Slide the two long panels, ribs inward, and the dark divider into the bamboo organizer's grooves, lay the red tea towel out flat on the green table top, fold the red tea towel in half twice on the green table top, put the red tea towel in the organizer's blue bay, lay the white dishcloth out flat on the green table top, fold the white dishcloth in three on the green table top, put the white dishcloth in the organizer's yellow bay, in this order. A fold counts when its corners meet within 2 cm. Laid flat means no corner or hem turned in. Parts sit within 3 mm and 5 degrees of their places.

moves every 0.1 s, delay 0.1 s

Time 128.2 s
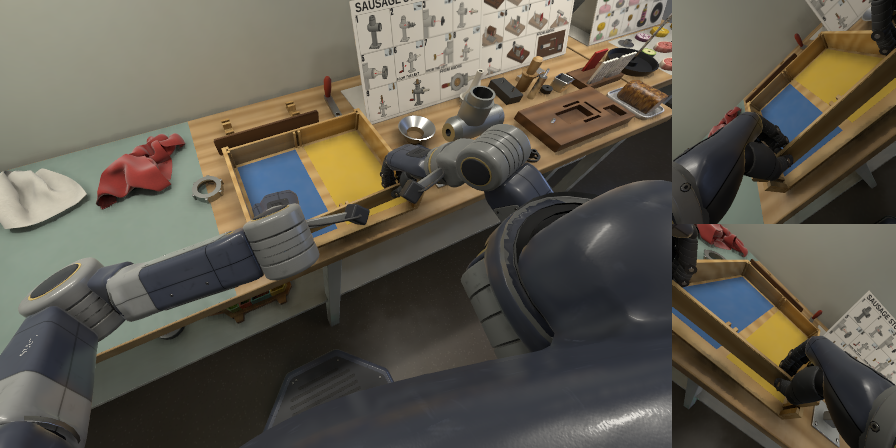C558 R527612341495600507446491584000t516541623i521557625m505555624r487553621l473554609e596602271 L476614318498600508529508405000t515460624i521444625m504446624r488448622l472446610e412591276 E475558

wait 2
R501506500
R501505500
R501504500t502526487m500493497r501495498
R501502500
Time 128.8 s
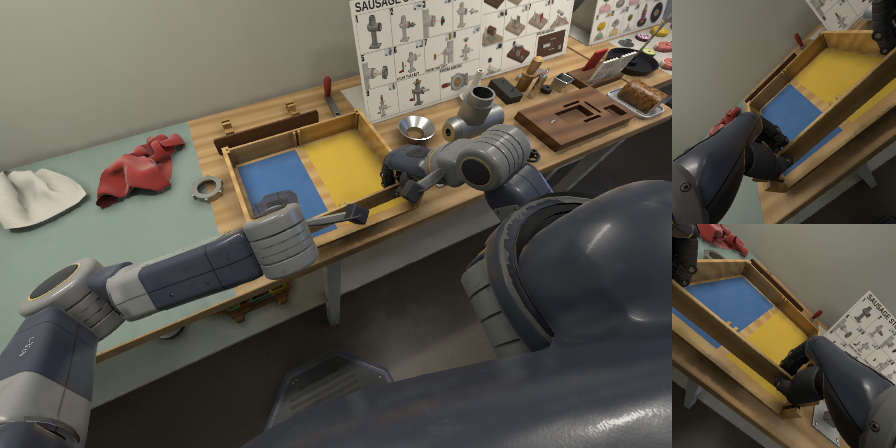C558 R527612342495600507446491583000t516541623i521557625m505555624r487553621l473554609e596601272 L476614318498600508529508405000t515460624i521444625m504446624r488448622l472446610e412591276 E475558

R501500500 L501497499t499475488m501508495r500505497
R501499500
R501499499
R501499498499500499500 L500499499499500500500
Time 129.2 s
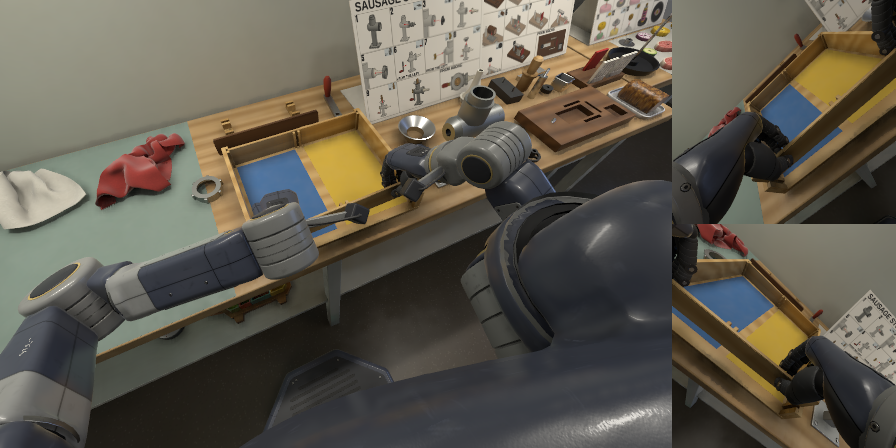C558 R527612341495600506446492584000t516541623i521557625m504555624r487553622l473554609e596601272 L476613318498600508529508405000t515460624i521444625m504446624r487448621l472446610e412590276 E475558

hold
hold
R499499498500501500500 L499499498
hold
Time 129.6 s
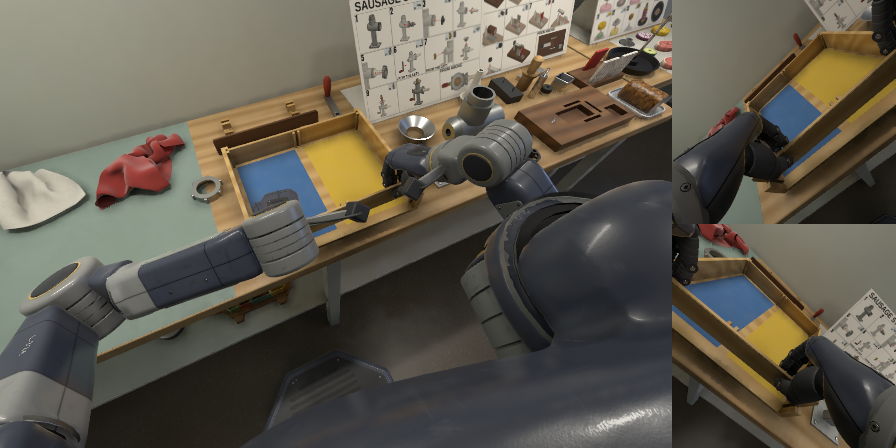C558 R528612341496600505446493584000t516541623i521557625m504555624r487553622l473554609e596600272 L476613317498600507529507404000t515460624i521444625m504446624r487448621l472446610e412590276 E475558

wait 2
L499500499
R500500498
R499501498
R499502498
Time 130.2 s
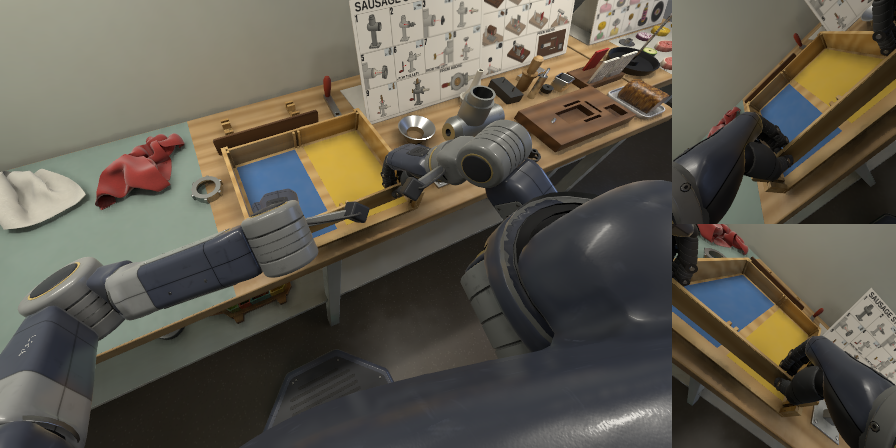C558 R528612341496600505446493584000t516541623i521557625m504555624r487553622l473554609e596601272 L476613317498600507529507404000t515460624i521444625m504446624r487448621l472446610e412590276 E475558

R499503498t501526487i499483492m500492496 L499500499r501504498
R500503498 L500501499
R500503498
R500502498 L500500499
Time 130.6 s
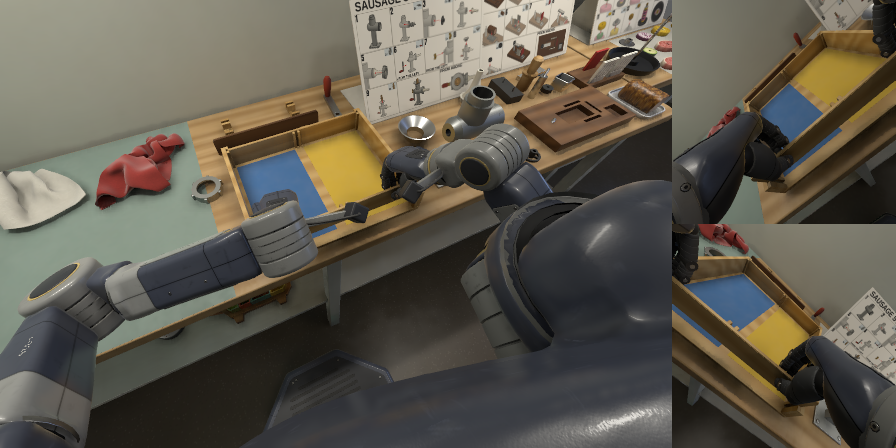C558 R528614341496600505446493584000t516541623i521557625m504555624r487553622l473554609e595602271 L476614317498600507529507404000t515460624i521444625m504446624r487448621l472446610e412590276 E475558

R500502498 L499500499
hold
R500501498
hold
